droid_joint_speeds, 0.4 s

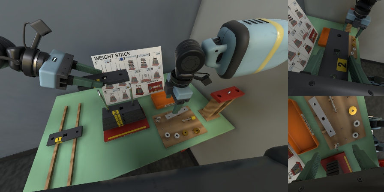R joints 145 39 -113 118 105 -76 -18, 439 -160 182, 0 0 -100, -100 -3 0, 74. L joints 109 58 -63 119 -67 54 -21, 470 109 319, 17 -83 -53, -98 -20 0, 56. Torso joints 377. Base. Head -7 49. Camera 203 -9 516, 65 -8 -75, -12 -99 0

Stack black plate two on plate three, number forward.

[0.00, 0.00, 0.00, 0.00, 0.00, 0.00, 0.00, 0.33, -0.07, -0.08, -0.10, 0.14, -0.25, -0.15, 0.18, 0.58, 0.001, 0.000, 0.000, 0.000, 0.00, 0.00]
